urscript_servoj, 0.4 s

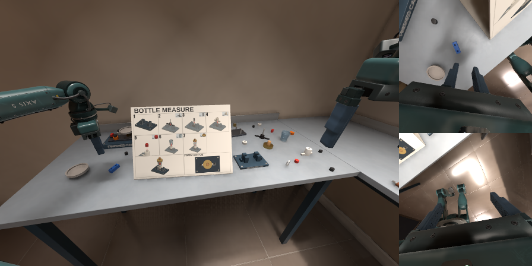R joints -12 136 43 108 -40 94 -137, 340 -240 326, 0 0 -100, 0 -100 0, 110. L joints 126 65 -125 86 -75 91 -29, 465 441 148, -1 0 -100, -71 -71 1, 32. Torso joints 347. Base. Head 8 30. Camera 119 13 450, 86 12 -50, 14 -99 0
servoj([-0.2120, 2.3766, 0.7462, 1.8843, -0.6965, 1.6431, -2.3920]) # right
rq_move(0) # right
servoj([2.2072, 1.1427, -2.1737, 1.4934, -1.3173, 1.5835, -0.5140]) # left
rq_move(181) # left
set_torso([0.347])
set_base([0.000, 0.000, 0.0000])
set_head([0.1430, 0.5267])

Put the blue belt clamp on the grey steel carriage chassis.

servoj([-0.2126, 2.3758, 0.7452, 1.8879, -0.6980, 1.6401, -2.3907]) # right
servoj([2.0504, 1.1107, -2.1253, 1.3808, -1.3456, 1.4978, -0.2791]) # left
set_torso([0.349])
